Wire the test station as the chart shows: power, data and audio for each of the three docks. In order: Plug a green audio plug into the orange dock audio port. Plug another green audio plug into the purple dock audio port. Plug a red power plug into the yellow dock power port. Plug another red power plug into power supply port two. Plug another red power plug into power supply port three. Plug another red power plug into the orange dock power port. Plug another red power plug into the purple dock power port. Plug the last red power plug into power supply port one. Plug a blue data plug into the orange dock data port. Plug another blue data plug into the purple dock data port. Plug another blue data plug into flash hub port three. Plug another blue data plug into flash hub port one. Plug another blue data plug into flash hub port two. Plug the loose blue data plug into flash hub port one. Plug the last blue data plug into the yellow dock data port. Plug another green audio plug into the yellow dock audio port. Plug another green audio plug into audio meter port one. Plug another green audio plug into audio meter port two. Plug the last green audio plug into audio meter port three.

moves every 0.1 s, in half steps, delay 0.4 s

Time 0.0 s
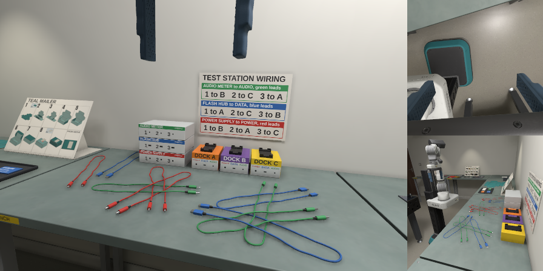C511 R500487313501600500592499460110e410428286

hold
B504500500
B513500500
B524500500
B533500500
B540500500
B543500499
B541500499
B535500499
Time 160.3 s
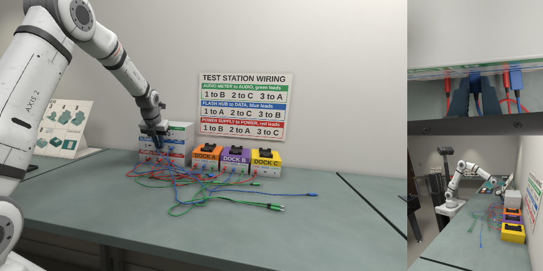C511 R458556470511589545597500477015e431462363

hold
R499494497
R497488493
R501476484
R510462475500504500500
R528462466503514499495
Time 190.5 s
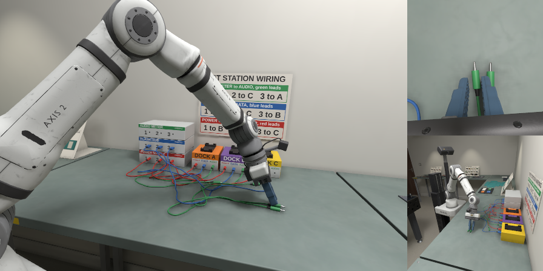C511 R559575390544589489475501403021e470471351

R494450498
R487446501
R488460504
R493482503
R500496500
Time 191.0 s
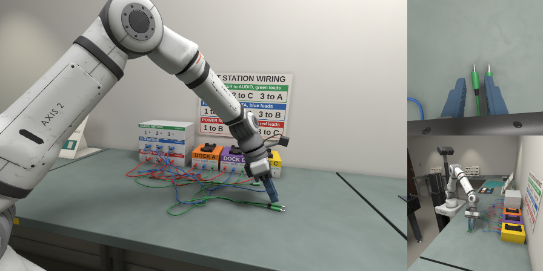C511 R559570390544589489475501403024e469470350

hold
hold
R503504499498500499492
R507512497
R515524496499498502500
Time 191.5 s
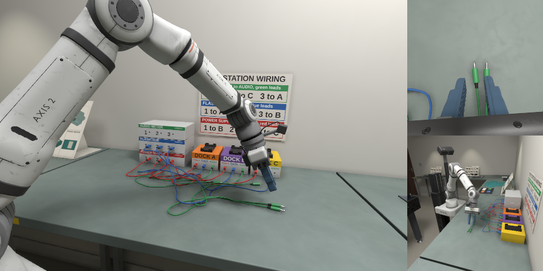C511 R557563390544589489475501403024e465466348

R521532495
R526540494
R527544492501498498500
R521540495
R507530497500498500500
R489518502
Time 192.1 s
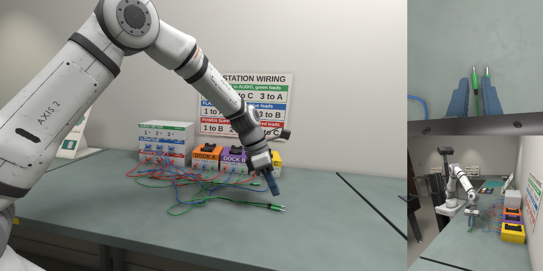C511 R560568389544589488476499403016e468469349

R479518503
R473518504
R473518504499502504484
hold
hold
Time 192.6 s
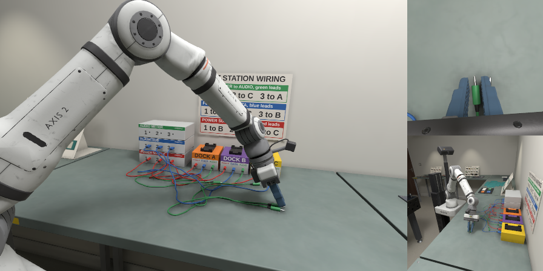C511 R564575389546588490477500403016e472472351

hold
hold
hold
hold
hold
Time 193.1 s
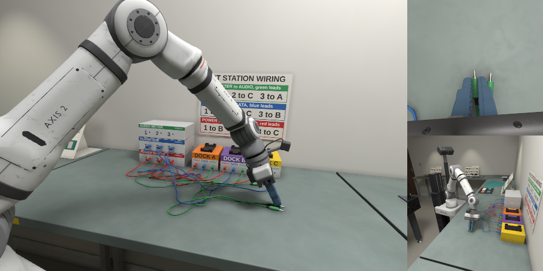C511 R561574389547588489477500403000e470471351

R507504497499500504517
R519492494
R533490491
R534496492
R526506494
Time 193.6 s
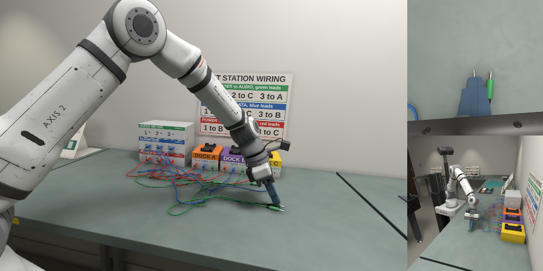C511 R561575389546588489477500403000e470471351

R514514497
R504516498
R500512500
R500506500
R500502500
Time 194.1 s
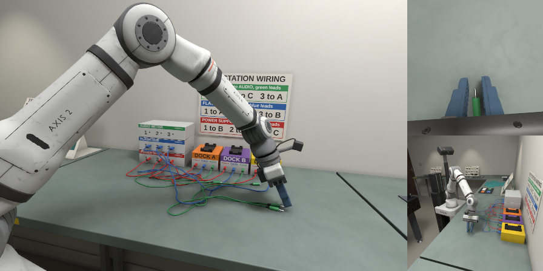C511 R568575387544589489477499403017e474474350

hold
hold
R486500503
R472500505
R466498508
R468500507
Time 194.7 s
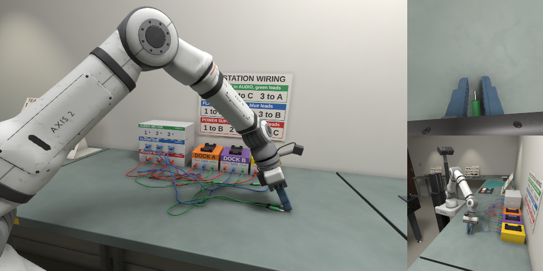C511 R568577387544589489477499403017e476475351

R474502506
R479502503500500500483
R489502502
hold
hold
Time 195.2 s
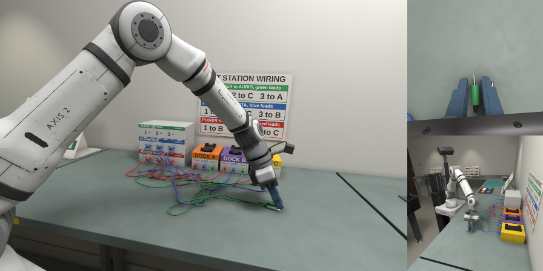C511 R562577389545589489477500403017e472472351

hold
hold
hold
hold
R518500502
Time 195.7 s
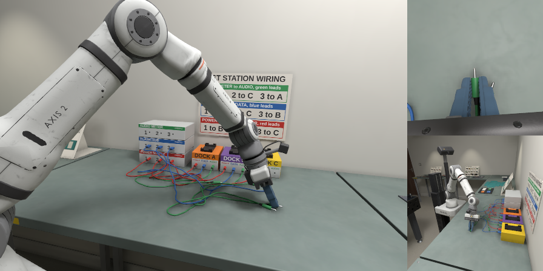C511 R560577389545589489477500403010e470471351

R535498505
R550498512
R549498517
R539502514
R523504509501500498510
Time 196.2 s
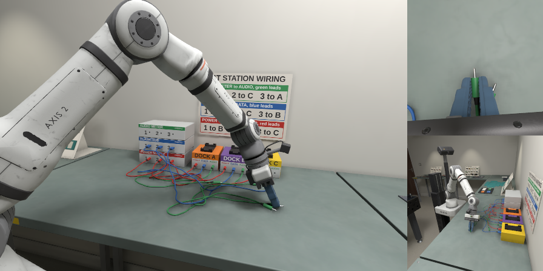C511 R562577390544589489477500403010e471472351

R512502503501500498507
hold
hold
R497500501
R492500502
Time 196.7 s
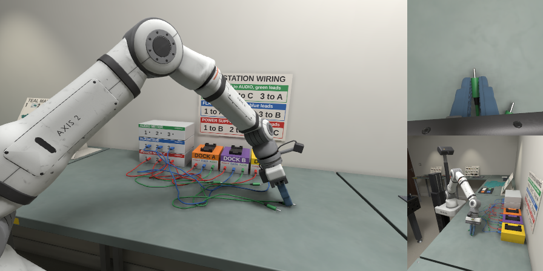C511 R571577393545589489477500403010e477478354

R488500504
R491498503
hold
hold
R498500499500500500483
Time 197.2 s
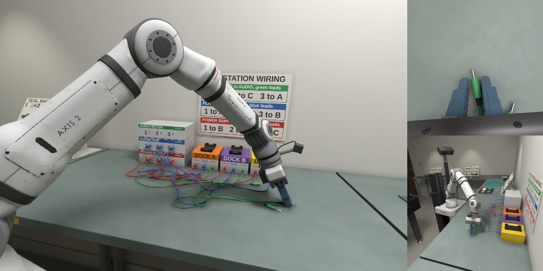C511 R571577393545589489477500403017e478478354

hold
hold
hold
hold
hold
hold
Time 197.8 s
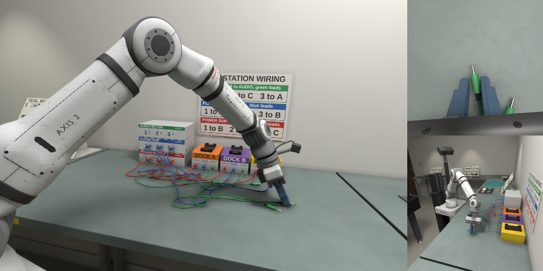C511 R570577393545589489477500403011e477478354

hold
R500492500
R500482500
R501464503500496500500
R501450506500492500500
R502440508500482500500
R503434517502470501500
R504436529502456501500
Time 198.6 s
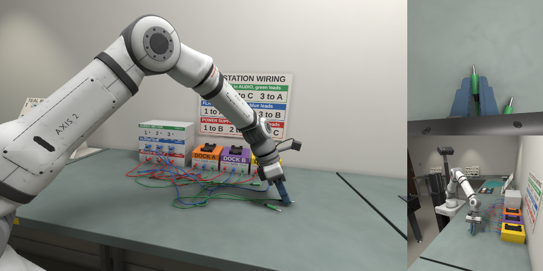C511 R570574393545589489477500403010e476477353

R505442542500448500500
R506456555500446500500
R508468566502444501500
R509484572501444503500
R509500572500444500500
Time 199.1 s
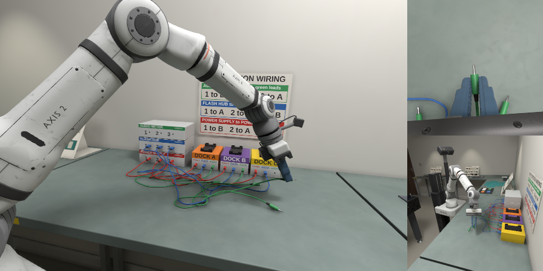C511 R571558398546589502505500400010e472471349

R508514571500444500500
R507526568502444501500
R507540561502442501500
R507550551503444499500
R504554541501446498500
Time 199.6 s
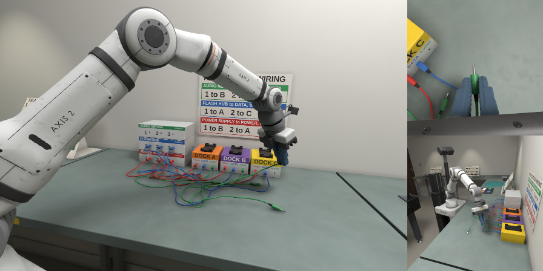C511 R573553417538589524554500416010e475475352

R502554533500448500500
R503548524500456500500
R503538517502466501500
R500524510502478501500
R501516506500488500500
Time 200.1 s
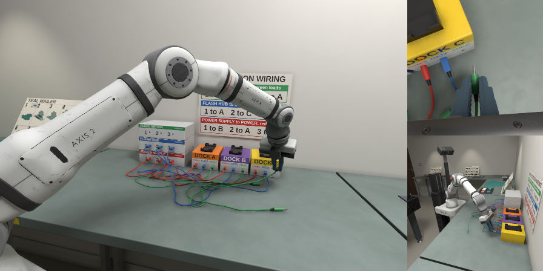C511 R574565431521589540589500454010e485488358

hold
hold
hold
hold
hold
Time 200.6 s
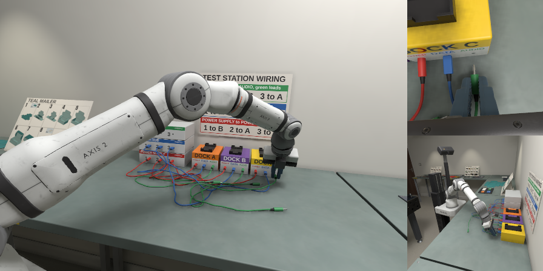C511 R575573435510589544597500476010e492499360

hold
R500500500
R502500504
R503500507
R503500509
R503500509
R504500508
R503500507
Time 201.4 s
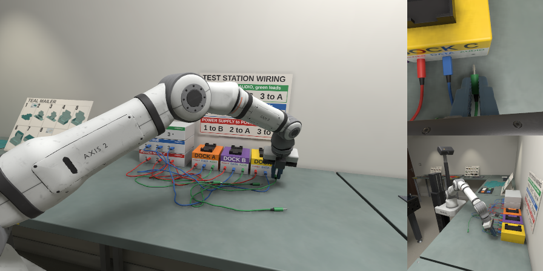C511 R575573435510589544597500476010e492500361

R502498508
R502498511
R502500511
R503500509
R502500511
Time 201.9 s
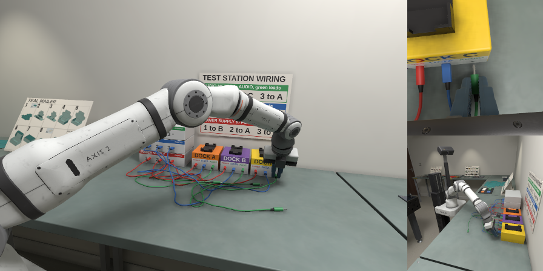C511 R576573437510589543597500476010e493502362

R504502512
R505502513
R505502513
R504502515
R505502518
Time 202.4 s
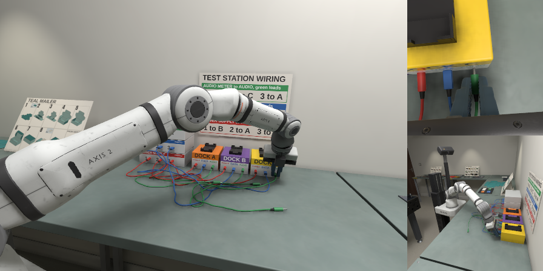C511 R576573440510590543597501476010e493505364

R505502521
R506502519
R506502516
hold
R504502512
